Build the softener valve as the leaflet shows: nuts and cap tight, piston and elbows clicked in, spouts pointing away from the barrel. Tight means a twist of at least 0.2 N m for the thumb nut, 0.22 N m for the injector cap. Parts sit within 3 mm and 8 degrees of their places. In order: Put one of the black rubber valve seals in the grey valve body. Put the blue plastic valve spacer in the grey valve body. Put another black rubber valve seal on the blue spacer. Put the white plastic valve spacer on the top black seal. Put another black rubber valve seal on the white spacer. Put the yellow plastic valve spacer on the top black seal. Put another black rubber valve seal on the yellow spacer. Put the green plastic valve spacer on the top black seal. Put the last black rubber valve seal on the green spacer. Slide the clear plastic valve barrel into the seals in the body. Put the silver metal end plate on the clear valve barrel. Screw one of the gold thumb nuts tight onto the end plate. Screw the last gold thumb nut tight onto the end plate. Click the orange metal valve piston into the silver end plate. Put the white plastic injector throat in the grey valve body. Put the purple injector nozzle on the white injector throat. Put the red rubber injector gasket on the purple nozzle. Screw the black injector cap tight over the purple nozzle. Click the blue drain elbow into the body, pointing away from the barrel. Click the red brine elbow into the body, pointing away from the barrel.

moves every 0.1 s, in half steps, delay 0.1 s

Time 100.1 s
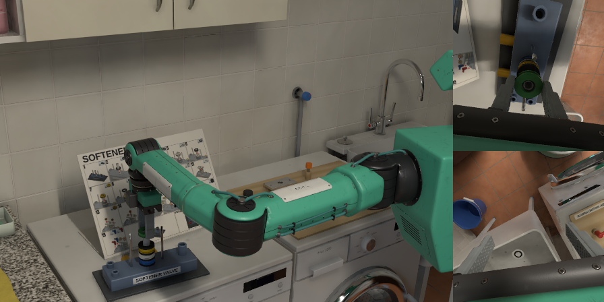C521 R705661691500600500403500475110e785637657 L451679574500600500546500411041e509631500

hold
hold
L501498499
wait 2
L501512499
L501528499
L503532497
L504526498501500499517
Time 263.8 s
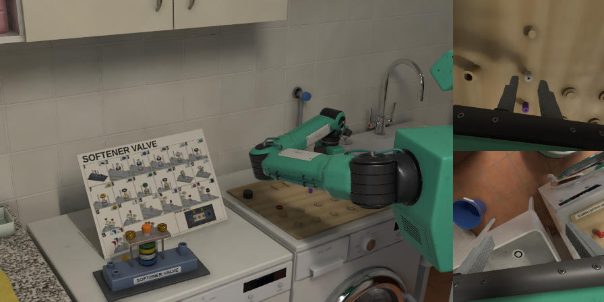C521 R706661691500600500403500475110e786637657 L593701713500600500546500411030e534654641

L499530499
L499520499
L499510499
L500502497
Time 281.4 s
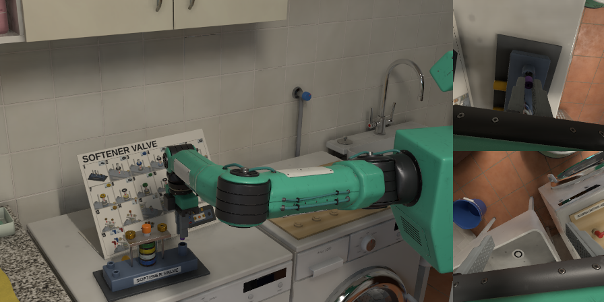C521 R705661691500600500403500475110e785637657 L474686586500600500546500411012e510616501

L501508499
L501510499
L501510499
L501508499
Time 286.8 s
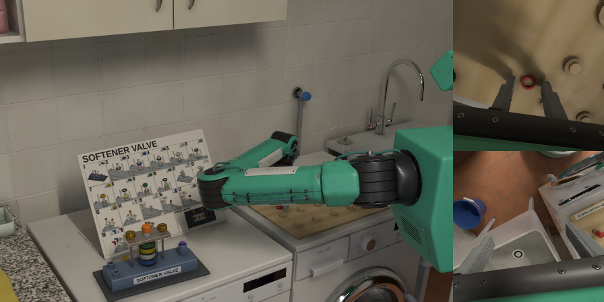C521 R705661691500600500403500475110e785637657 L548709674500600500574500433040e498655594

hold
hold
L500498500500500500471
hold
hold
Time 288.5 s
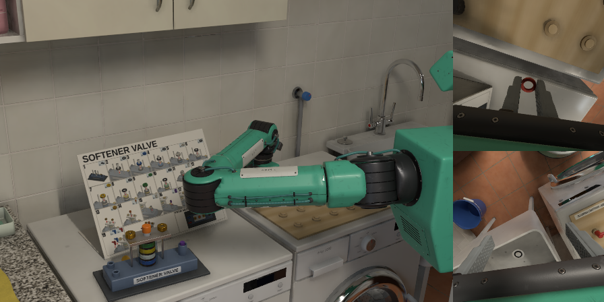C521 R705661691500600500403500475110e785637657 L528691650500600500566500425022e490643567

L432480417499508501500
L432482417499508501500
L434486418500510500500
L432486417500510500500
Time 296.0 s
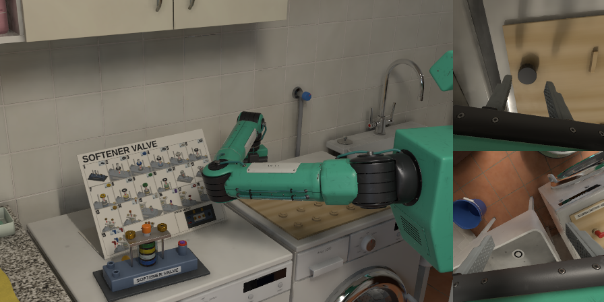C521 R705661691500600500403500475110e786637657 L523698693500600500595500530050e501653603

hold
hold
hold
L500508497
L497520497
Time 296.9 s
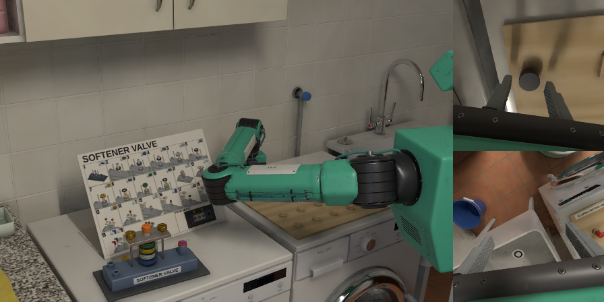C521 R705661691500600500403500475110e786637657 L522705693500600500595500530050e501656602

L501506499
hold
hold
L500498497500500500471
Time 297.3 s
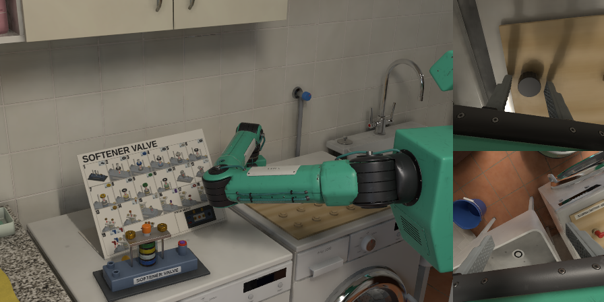C521 R705661691500600500403500475110e786637657 L523708693500600500595500530050e501657602

hold
hold
hold
L504494496500498500500
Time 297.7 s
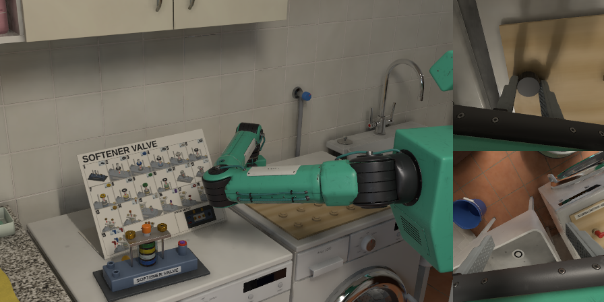C521 R705661691500600500403500475110e786637657 L522708693500600500595500530032e501657601

L510484492500496500500
L522472476500490500500
L539464454500480500500
L546458431500472500500
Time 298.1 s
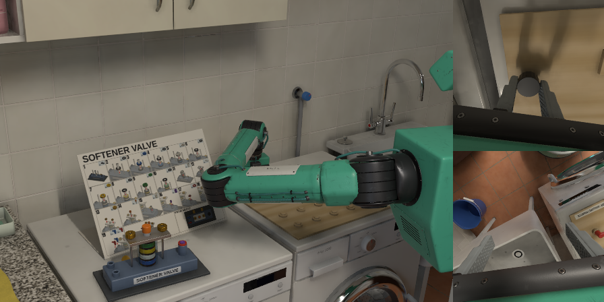C521 R705661691500600500403500475110e786637657 L526704690500600500593500536032e500656600

L543458415500470500500
L530460405499470499500
L515464400499468499500
L505468396499468499500
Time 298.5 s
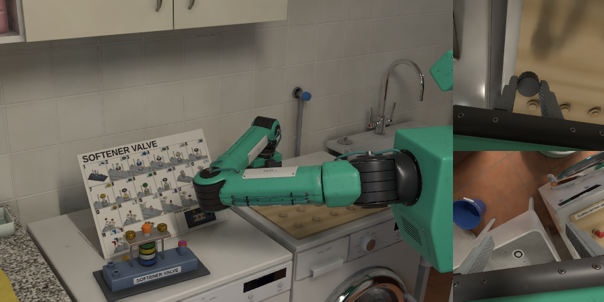C521 R705661691500600500403500475110e786637657 L533696674500600501585500553032e495653589

L495470395499468499500
L487474396499468499500
L478476396499468499500
L471480398499468499500
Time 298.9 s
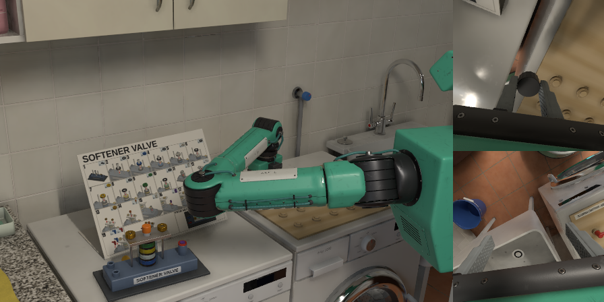C521 R705661691500600500403500475110e785637657 L532689649500600501567499574032e490647569

L464480400499468499500
L457482401499468499500
L455484404499468499500
L451488409499468499500
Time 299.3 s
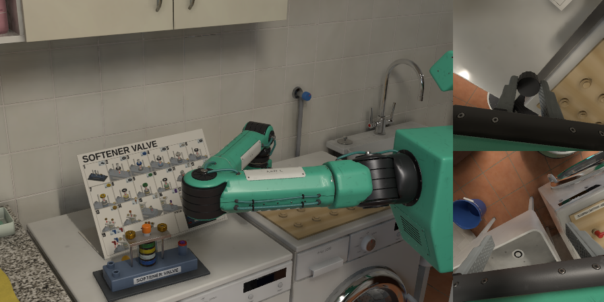C521 R705661691500600500403500475110e785637657 L523685628500600501547499588032e490635543

L446490410500468500500e539440392
L441490414500468500500e546444399
L435492417500468500500e550448410
L430496423499468501500e548456424
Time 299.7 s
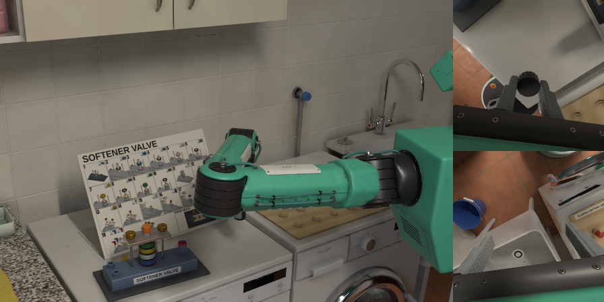C521 R705661691500600500403500475110e785637657 L510683609500600500524500597032e499620518

L425498428500468500500
L419500434500468500500
L414502440500470500500
L411504449499470501500e516490482
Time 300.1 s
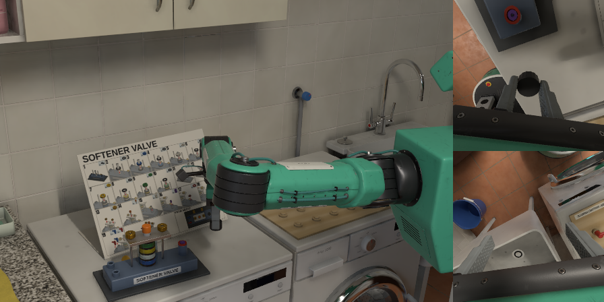C521 R705661691500600500403500475110e785637657 L493683594500600500500500600032e509612503

L413506459499470501500e507500490
L425506472499476501500
L448506485500484500500
L473504494501492501500
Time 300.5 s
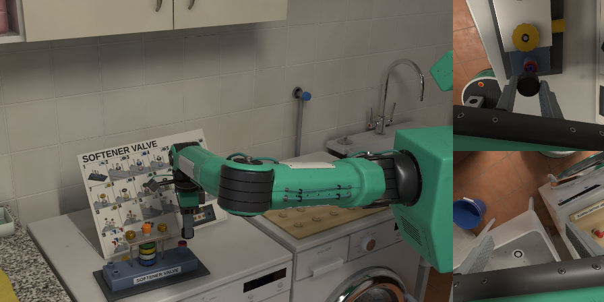C521 R705661691500600500403500475110e785637657 L477685586501600500482500598032e511610501

L493500496500496503500
hold
L501496499500500500500
hold
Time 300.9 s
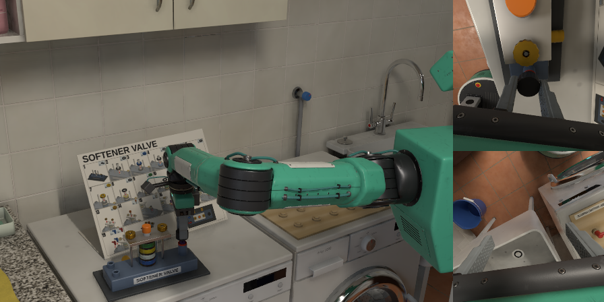C521 R705661691500600500403500475110e785637657 L473686585500600500478500598032e511610501

hold
hold
L503498500
L504498501
hold
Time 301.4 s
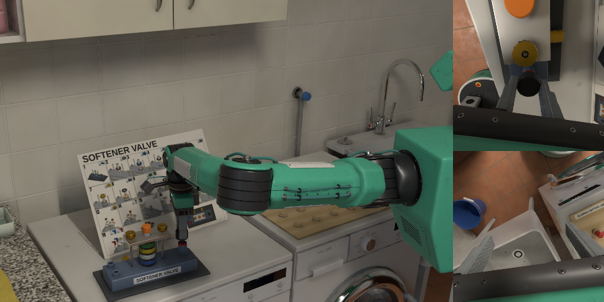C521 R705661691500600500403500475110e785637657 L473686585500600500478500598032e511610502

hold
hold
L503500497
L504504498
L503508500
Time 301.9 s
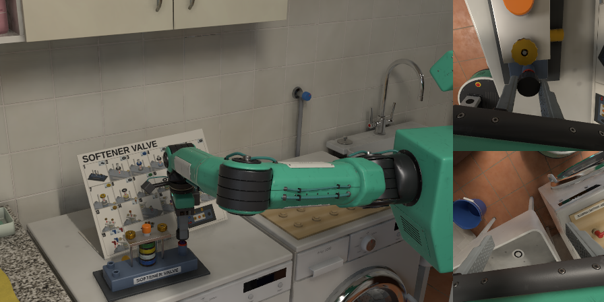C521 R705661691500600500403500475110e785637657 L474686586500600500478500598032e511610502

L503510500
L501508499
L501508499
L501510499
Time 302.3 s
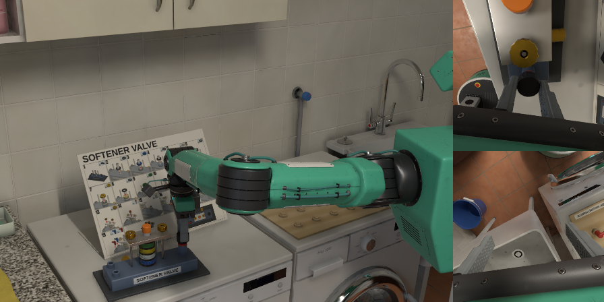C521 R705661691500600500403500475110e785637657 L474688586500600500478500598032e510610502

L501510499
L501508499
L504510498
L504510498
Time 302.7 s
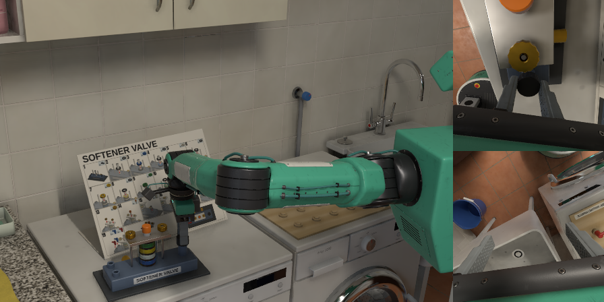C521 R705661691500600500403500475110e785637657 L474690586500600500478500598032e510611503

L501506499
L501496499
hold
hold
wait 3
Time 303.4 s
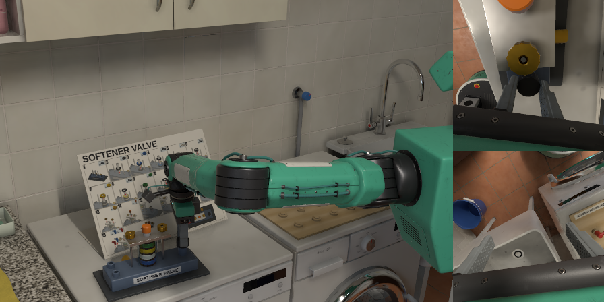C521 R705661691500600500403500475110e785637657 L474692586500600500478500598032e510611503

L503496500500544500500
L501498499501588501500
L501498499501604501500e499510499
L504498498500604503500
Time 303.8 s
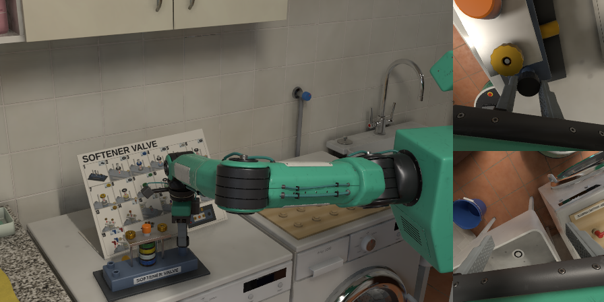C521 R705661691500600500403500475110e785637657 L474691586500600500501500600032e510611503

L501498499500604503500
L501500499500604500500e497510500
L501500499500604500500
L501498499501604501500
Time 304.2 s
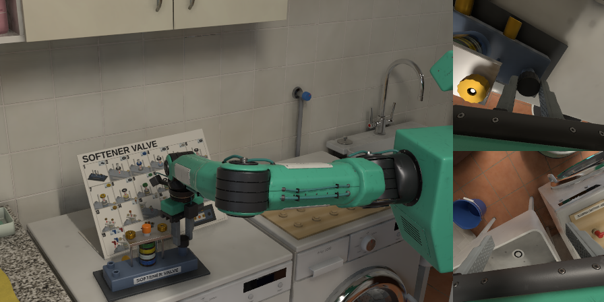C521 R705661691500600500403500475110e785637657 L474691586500600500578500563032e510612502

L501498499501604501500e499508499
L503496500501606501500
L503496500501606501500
L503496500501604501500e500508497
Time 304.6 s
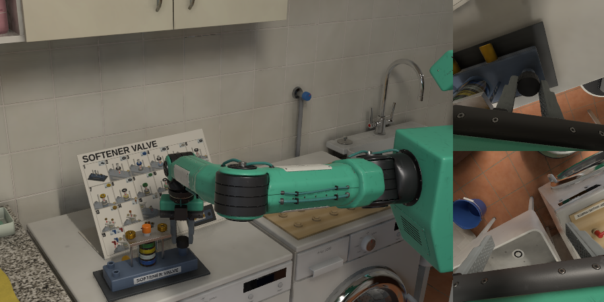C521 R705661691500600500403500475110e785637657 L474692586500600499599499488032e509614502

L503496500503604503500
L503496500503604503500
L503496500503604503500e500506500
L503496500503606503500
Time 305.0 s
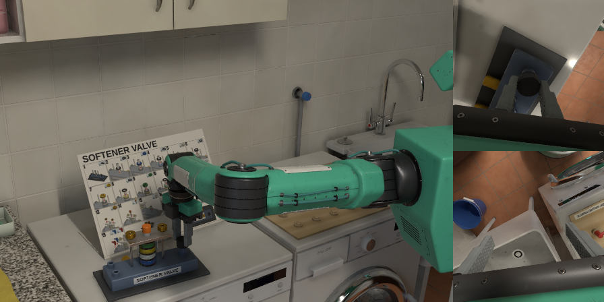C521 R705661691500600500403500475110e785637657 L474692586501600499562499422032e509615502

L503496500503606503500
L503496500504604501500e501508496
L503498500504604501500
L503498500503604500500
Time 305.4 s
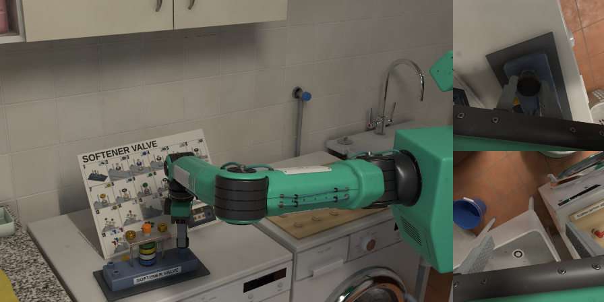C521 R705661691500600500403500475110e785637657 L474692586500600499497499400032e509616502

L503498500503604500500e501506496
L503498500503598500500
L504498498503562500500
L504498498503522500500
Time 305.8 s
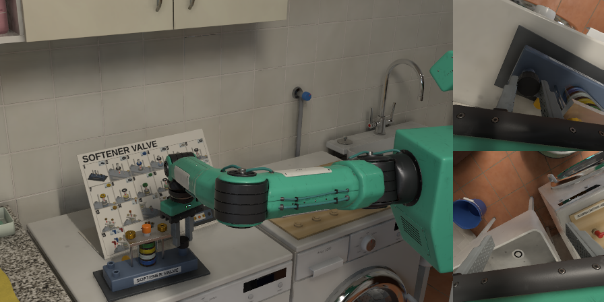C521 R705661691500600500403500475110e785637657 L474692586500600499428500431032e509617501

hold
hold
L503498500500500500514
L503498500500500500508
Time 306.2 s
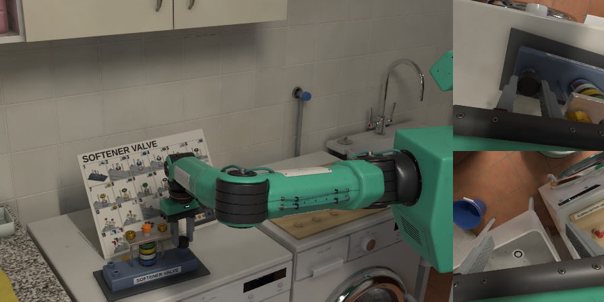C521 R705661691500600500403500475110e785637657 L474692586500600500416500446032e509617501

hold
hold
L501498496501474499500
L503498497501430499500e500502500
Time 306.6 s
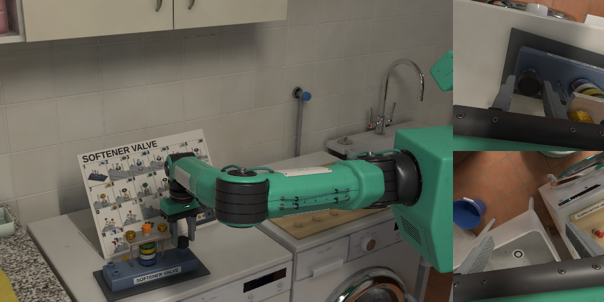C521 R705661691500600500403500475110e785637657 L474692586500600500416500446040e509617501

L501496499500402500500
L501498499499392499500
L501498499499390499500e499498501
L501498499500390500500
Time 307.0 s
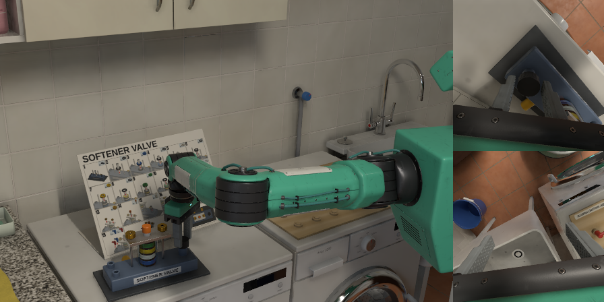C521 R705661691500600500403500475110e785637657 L474692586500600500456500410040e509616501

L501498499500390500500
L501498499501390499500e500498500
L501498499501390499500
L501498499500390500500
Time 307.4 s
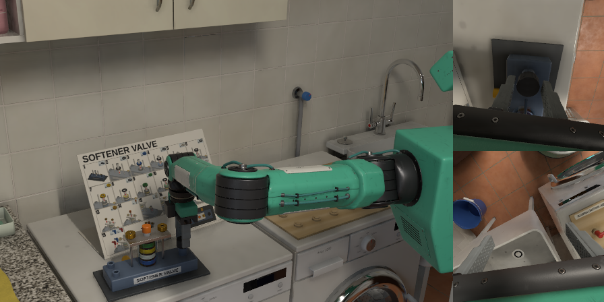C521 R705661691500600500403500475110e785637657 L474692586500600500537500407040e509615501

L501498499499392499500e499496501
L503498500501390499500
L501498499500390500500
L501496499499392499500e499498501
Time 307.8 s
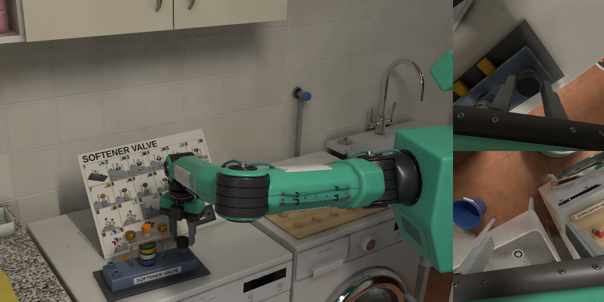C521 R705661691500600500403500475110e785637657 L474692586500600500597500475040e509614502

L503498500501390499500
L501498499500390500500
L501498499499390499500e497494506
L501498499500390500500
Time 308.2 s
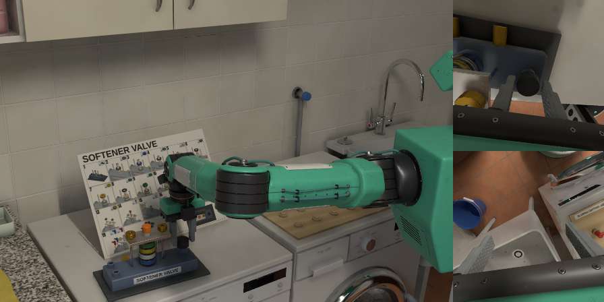C521 R705661691500600500403500475110e785637657 L474692586500600500584500554040e510612502

L501498499500392500500e500498500
L501498499500390500500
L501498499501390499500
L501498499500392497500e500496500
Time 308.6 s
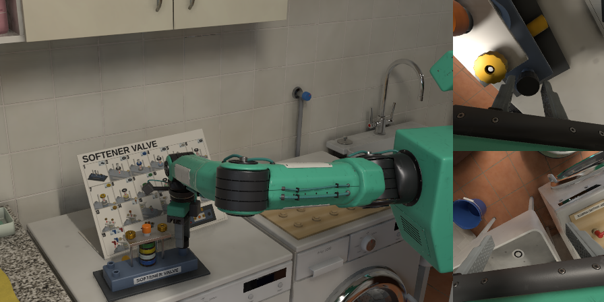C521 R705661691500600500403500475110e785637657 L474692586500600500516500599040e510611503

L501496499499392499500
L501498499500390500500
L501498499500390500500e499494504
L504498498500390497500
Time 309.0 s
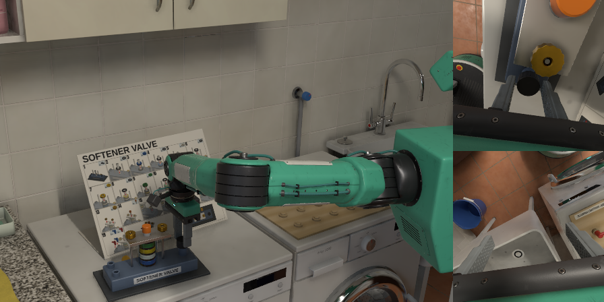C521 R705661691500600500403500475110e785637657 L474692586500600500438500579040e510609503

L501498499500390497500e497496506
L501498499500390500500
L501498499500416500500
L501498499500458500500
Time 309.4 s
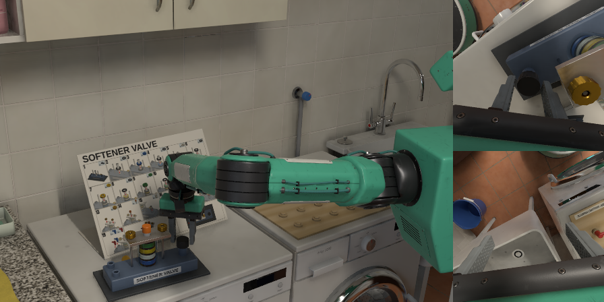C521 R705661691500600500403500475110e785637657 L474692586500600500402500518040e510608504

hold
hold
L503498497500502500481
hold
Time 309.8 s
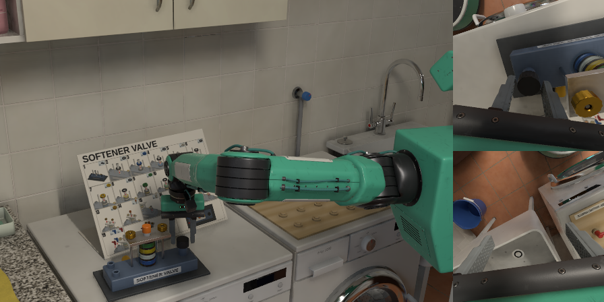C521 R705661691500600500403500475110e785637657 L474692586500600500401500489040e510607504

hold
hold
L503498500500524500500e497508500
L503498500500568500500
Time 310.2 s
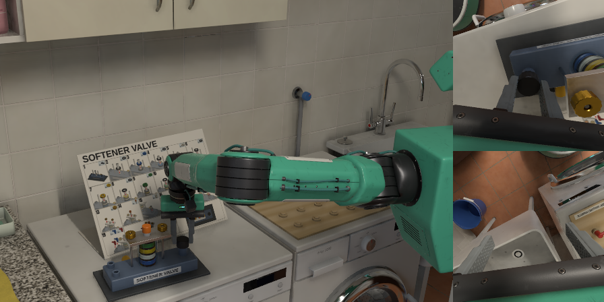C521 R705661691500600500403500475110e785637657 L474692586500600500401500489032e510607504

L503498500500600500500e497514497
L501498499501610501500
L501498499501610501500
L501498499500610503500e499508499
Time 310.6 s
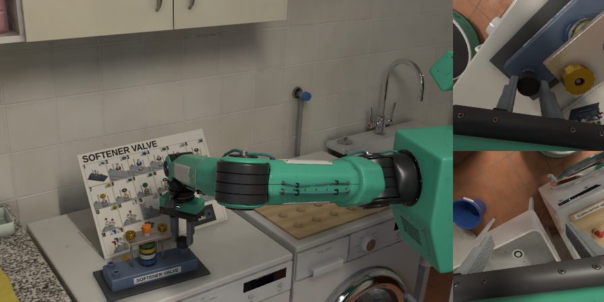C521 R705661691500600500403500475110e785637657 L474692586500600500409500542032e510609503

L501498499500610503500
L503498500501610501500e499508499
L503498500503610503500
L503498500503610503500e500510497
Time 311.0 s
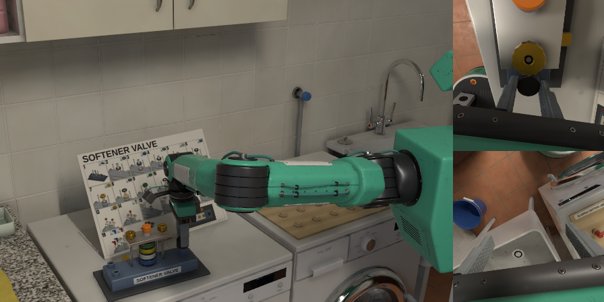C521 R705661691500600500403500475110e785637657 L474692586501600499470501595032e509610503

L503498500503610503500
L503498500503610500500
L503498500503610500500e500510497
L503498500503610500500
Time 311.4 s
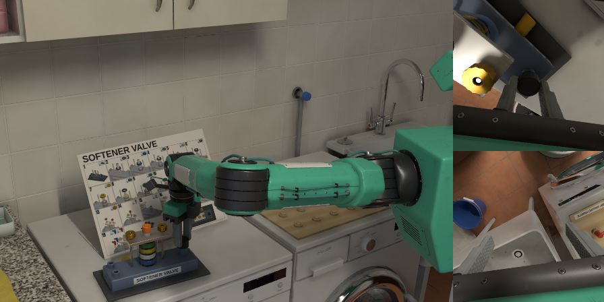C521 R705661691500600500403500475110e785637657 L474692586500600499559501580032e509611503

L503498500503610500500
L503498500503610500500e500508497
L503498500501610501500
L503498500501610501500e500508497
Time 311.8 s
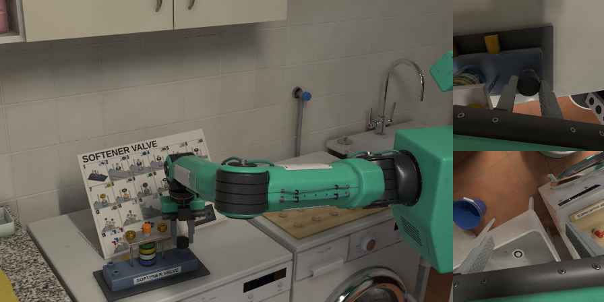C521 R705661691500600500403500475110e785637657 L474692586500600499599500510032e509613502

L503498500503610500500
L503498500501610501500e500510497
L503498500501610501500
L503498500501610501500
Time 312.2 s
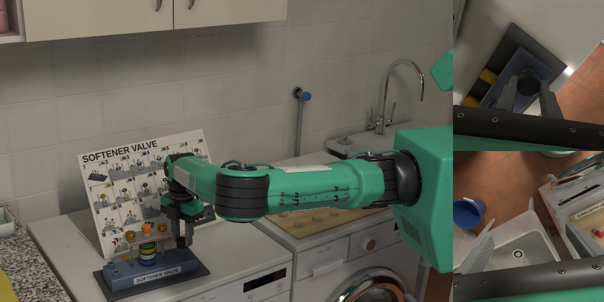C521 R705661691500600500403500475110e785637657 L474692586500600500574500433032e509615502

L503498500501610501500e500506497
L503498500501610501500
L504498498501610501500
L504498498503610503500e503506494
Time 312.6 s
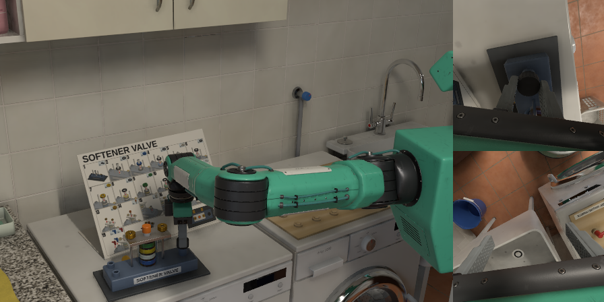C521 R705661691500600500403500475110e785637657 L474692586500600499500499400032e509616502

L504498498503610500500
L504498498503610500500
L504498498503586500500e500504500
L504498498501542499500
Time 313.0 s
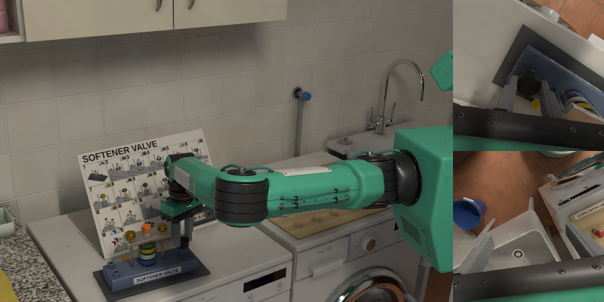C521 R705661691500600500403500475110e785637657 L474692586500600499434499425032e509616501

hold
hold
L504498498500498500514
L504498498500498500508
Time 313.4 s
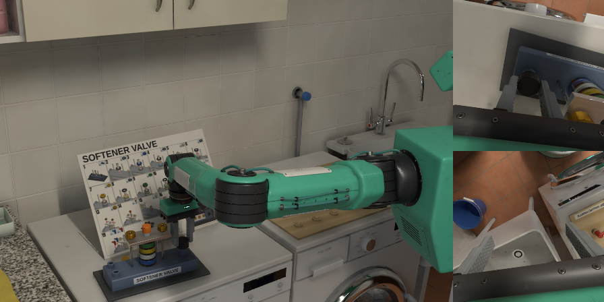C521 R705661691500600500403500475110e785637657 L474692586500600500415500447032e509617501

hold
L501498499501500499500
L500498497501492499500
L500498497500454500500
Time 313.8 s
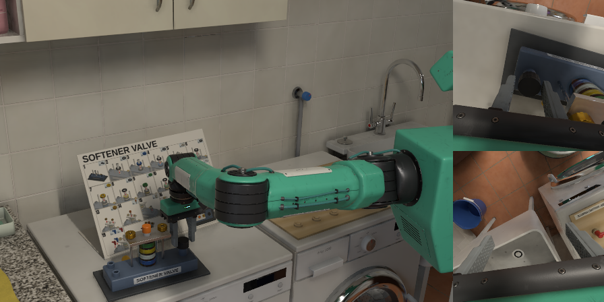C521 R705661691500600500403500475110e785637657 L474692586500600500415500447040e509617501

L501496499500412500500e500498500
L503498500500394500500
L501498499499390499500e497502503
L501498499500390497500
